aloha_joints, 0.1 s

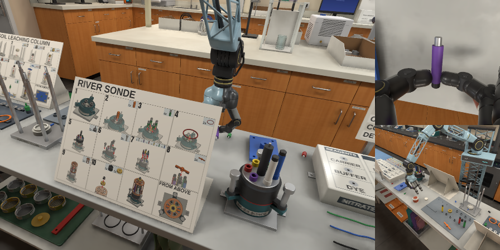R joints 49 61 20 81 -27 42 -106, 685 -470 61, 1 -1 -100, 4 100 -1, 11, tips 0 -20 158, 30 109 170, 0 14 160, -30 101 173. Torso joints 605. Base. Camera 3 -413 480, 86 6 -51, 11 -99 6
[0.861, 1.065, 0.348, 1.416, -0.466, 0.732, -1.859, 0.07, 0.000, -0.020, 0.158, 0.030, 0.109, 0.170, 0.000, 0.014, 0.160, -0.030, 0.101, 0.173, 0.605, 0.000, 0.000, 0.000]

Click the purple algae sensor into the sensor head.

[0.835, 1.028, 0.320, 1.450, -0.424, 0.730, -1.736, 0.00, 0.000, -0.016, 0.156, 0.030, 0.110, 0.169, 0.000, 0.009, 0.158, -0.030, 0.101, 0.173, 0.605, 0.000, 0.000, 0.000]
